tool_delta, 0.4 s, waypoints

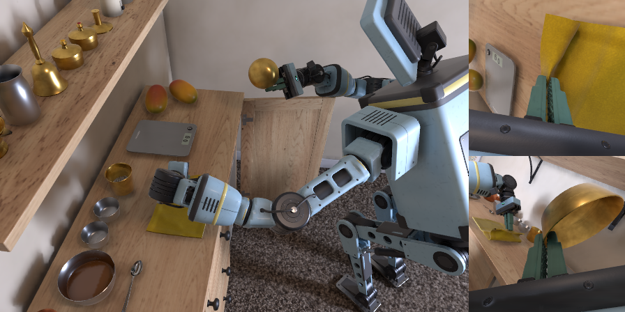R 111 694 1017, -78 -17 -60, -33 -70 64, 4. L -147 830 735, 10 69 71, -10 72 -69, 5. Camera 1687, 0 71 71, 100 0 0

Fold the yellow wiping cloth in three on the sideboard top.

R500500500500500500496 L500509493507500500502
